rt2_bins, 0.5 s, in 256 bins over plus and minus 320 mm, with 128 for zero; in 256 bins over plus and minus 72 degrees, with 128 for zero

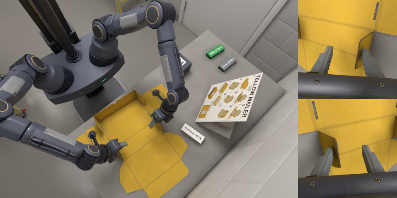R 552 -66 85, 1 46 -89, 1 89 46, 53. L 555 137 87, -1 -46 -89, 1 89 -46, 52. Base. Camera 730 -33 964, -31 23 -92, 59 80 0

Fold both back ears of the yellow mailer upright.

0 128 142 118 145 128 128 133 128 114 118 111 128 128 134 128 128 128
